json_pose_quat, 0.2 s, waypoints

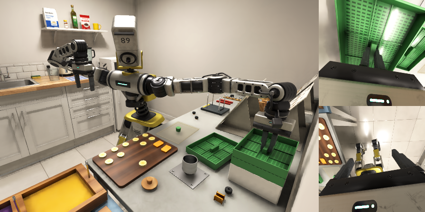R 281 -111 262, 0 0 -100, 0 -100 0, 110. L 152 753 131, 0 0 -100, -19 -98 0, 14. Base. Camera 809 716 486, -78 -52 -35, -55 83 0
{"right": {"position": [0.281, -0.111, 0.262], "rotation": [0.000, -1.000, 0.000, 0.000], "gripper": 0.110}, "left": {"position": [0.152, 0.753, 0.131], "rotation": [0.002, 0.996, -0.093, 0.000], "gripper": 0.014}, "base": [0.000, 0.000, 0.000]}

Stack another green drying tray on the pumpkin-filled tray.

{"left": {"position": [0.151, 0.752, 0.130], "gripper": 0.000}}
